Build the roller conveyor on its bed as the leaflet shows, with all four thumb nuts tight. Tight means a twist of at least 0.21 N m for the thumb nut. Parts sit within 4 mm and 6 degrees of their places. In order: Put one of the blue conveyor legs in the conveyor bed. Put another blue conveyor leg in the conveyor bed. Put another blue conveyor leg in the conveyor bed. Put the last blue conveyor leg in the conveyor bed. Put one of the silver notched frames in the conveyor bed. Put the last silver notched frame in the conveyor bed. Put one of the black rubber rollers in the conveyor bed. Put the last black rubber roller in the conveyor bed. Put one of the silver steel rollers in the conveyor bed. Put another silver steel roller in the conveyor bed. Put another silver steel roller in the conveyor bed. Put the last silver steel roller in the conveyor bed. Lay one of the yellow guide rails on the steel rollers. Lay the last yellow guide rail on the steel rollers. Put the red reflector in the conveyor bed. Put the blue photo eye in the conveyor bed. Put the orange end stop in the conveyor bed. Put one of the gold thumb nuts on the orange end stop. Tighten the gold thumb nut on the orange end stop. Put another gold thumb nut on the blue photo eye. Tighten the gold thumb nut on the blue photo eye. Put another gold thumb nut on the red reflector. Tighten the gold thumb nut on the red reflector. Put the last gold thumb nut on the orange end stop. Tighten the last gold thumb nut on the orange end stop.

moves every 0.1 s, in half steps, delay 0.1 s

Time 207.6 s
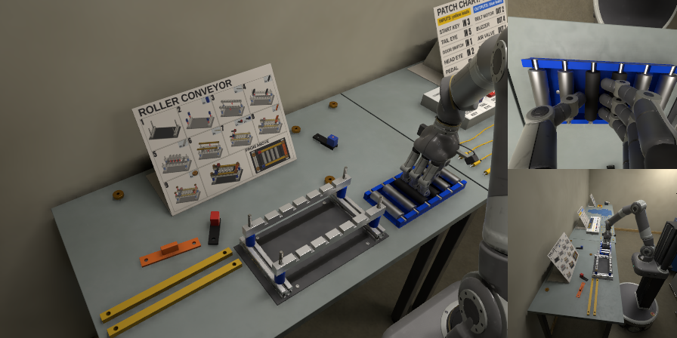C543 R616699454497600497416496446023t500476675i530523678m500523678r470523678e598570381

Rt500496501
hold
Rm500501500
Rt500495502
R500504500
R500506500i500502501m500502500r500501501
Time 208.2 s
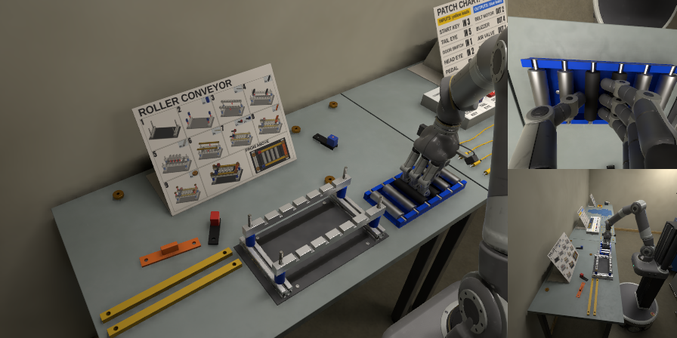C543 R616699454497600497416496446023t500476675i530523678m500522678r470523678e598570381

Rt500498500i500496500m500496500r500496500
hold
Rt500499500i500495500r500495500
Rt500498501i500495500m500496500r500496500
Ri500501500m500496500r500501500
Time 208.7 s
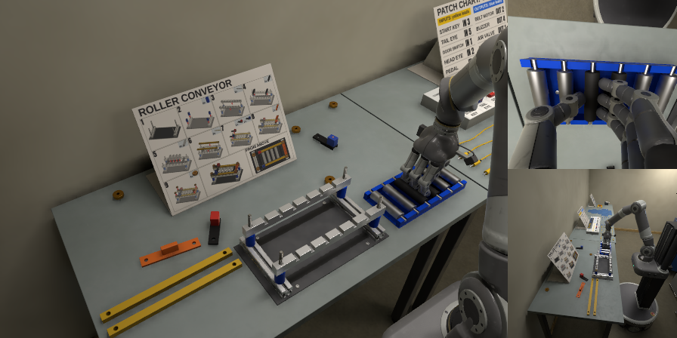C543 R616699454498600497416496446020t500476675i530519678m500519678r470519678e598570381

Rt500503499i500498499m500499499r500498499
Rt500509497i500496498m500497498r500496498
Rt500513495i500493497m500494497r500493497
Rr500493498
Ri500493498
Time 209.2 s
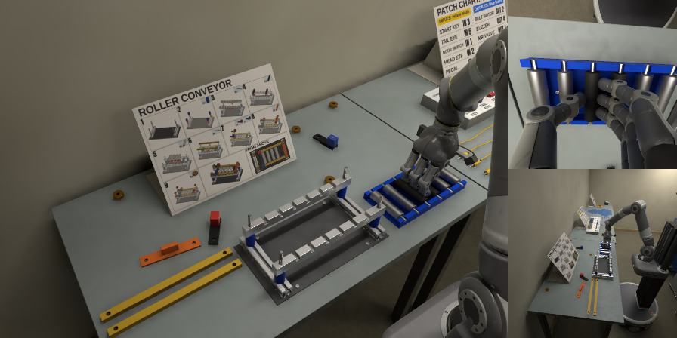C543 R616699454498600497416496446018t500477674i530518677m500518677r470518677e598570381

hold
hold
R502500501
R502496501
R502492501
R502488501
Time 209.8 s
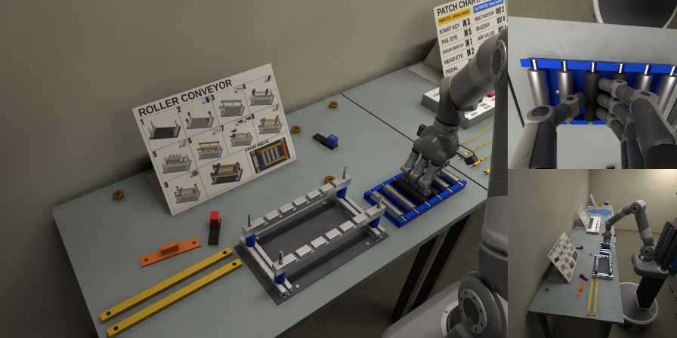C543 R616699454498600497416496446018t500478674i530518678m500518677r470518678e598569381

hold
hold
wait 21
Rt500511497i500492497r500492497
hold
R500496500
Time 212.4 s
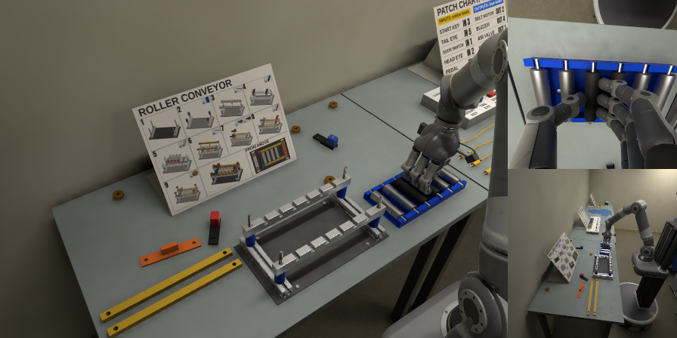C543 R616698454498600497416496446017t500478675i530518678m500518677r470518678e598569381

R500492500
R500488500
R500486500
R500482500
R498474499
